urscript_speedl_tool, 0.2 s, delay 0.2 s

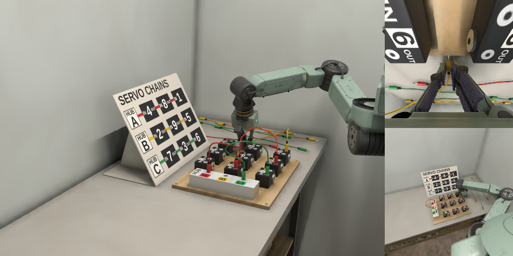R 219 578 1631, 15 93 33, -91 0 42, 10. Base. Camera 604, 1 30 95, 100 -3 0

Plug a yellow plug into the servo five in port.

speedl(in_tool([-0.003, 0.000, -0.019, 0.01, 0.28, 0.03]), a=5)
rq_move(239)
set_base([0.000, 0.000, 0.00])
